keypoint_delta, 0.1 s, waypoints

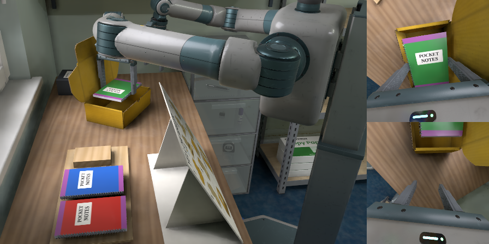R -112 580 1497, -12 99 3, -84 -12 52, 70. L -238 604 1303, 0 100 0, -94 0 35, 123. Base. Camera 1492, 1 50 87, 100 -3 0

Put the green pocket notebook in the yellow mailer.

R498503502507499499508503502 L501499501521500492477501506 B500500500
